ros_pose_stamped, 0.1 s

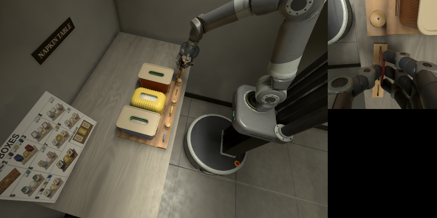R 505 -194 129, 12 0 -99, 99 -5 12, 0, tips 0 -12 176, 30 9 178, 0 11 178, -30 8 178. Base. Camera 489 553 836, 7 -48 -88, -96 -26 7
pose: {position: {x: 0.5051, y: -0.1936, z: 0.1291}, orientation: {x: 0.724, y: 0.687, z: 0.043, w: 0.043}}
gripper: {position: 0.0000}
thumb: {thumb_x: 0.0000, thumb_y: -0.0121, thumb_z: 0.1756}
index: {index_x: 0.0303, index_y: 0.0090, index_z: 0.1779}
middle: {middle_x: 0.0000, middle_y: 0.0107, middle_z: 0.1778}
ring: {ring_x: -0.0303, ring_y: 0.0081, ring_z: 0.1783}
base: {forward: 0.0000, left: 0.0000, turn_left: 0.000}

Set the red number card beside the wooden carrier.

pose: {position: {x: 0.4987, y: -0.1783, z: 0.1610}, orientation: {x: 0.721, y: 0.690, z: 0.044, w: 0.047}}
thumb: {thumb_x: 0.0000, thumb_y: -0.0031, thumb_z: 0.1716}
index: {index_x: 0.0303, index_y: 0.0054, index_z: 0.1769}
middle: {middle_x: 0.0000, middle_y: 0.0071, middle_z: 0.1768}
ring: {ring_x: -0.0303, ring_y: 0.0029, ring_z: 0.1764}
